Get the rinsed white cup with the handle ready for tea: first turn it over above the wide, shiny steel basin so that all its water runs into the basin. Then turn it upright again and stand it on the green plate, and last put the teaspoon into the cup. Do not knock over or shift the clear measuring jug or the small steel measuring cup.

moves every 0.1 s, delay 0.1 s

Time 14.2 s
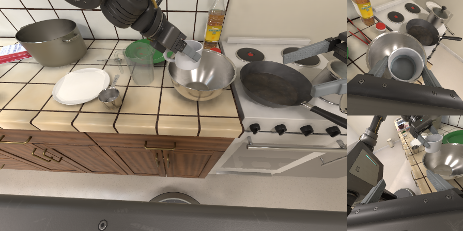C554 R560544308411545505512513598110e655557268 L515559355567567531550490414082e409505317

L510501500481492498500e516502506
L509502499481492498500
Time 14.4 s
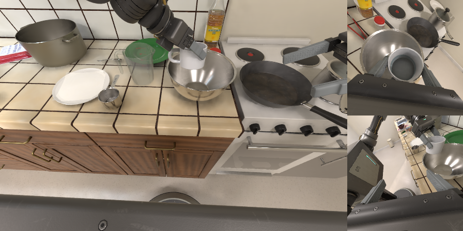C554 R560543308411545505512513598110e655556268 L518560355566571526554479419082e413505318

L509501499481492499500
L509502499482492498500
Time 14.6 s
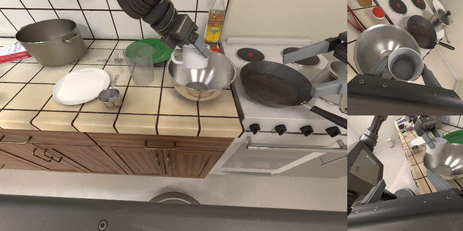C554 R560544308411545505512513598110e655557268 L520561355566573520558467426082e416507320

L509501499482492497500
L508502499481492496500
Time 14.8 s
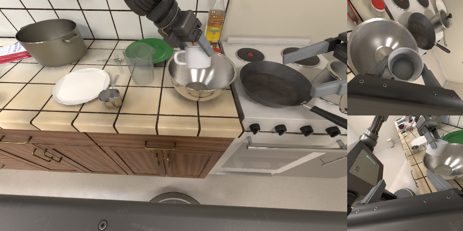C554 R560544308411545505512513598110e655557268 L521561355566574514562457434082e417509321

L507501500481493496500
L507501500481493496500
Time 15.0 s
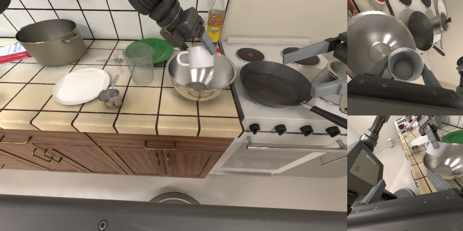C554 R560544308411545505512513598110e655557268 L523561355567574508564447444082e419511323

L506501500482492495500
L506500500482492494500
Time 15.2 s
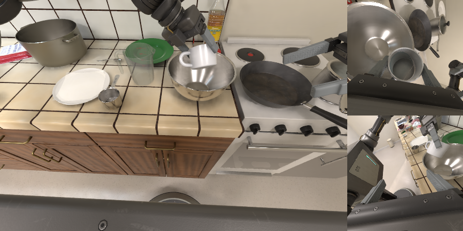C554 R560544308411545505512513598110e655557268 L525562355569572502565439455082e419514324

L504500500482492494500
L503499500481493494500
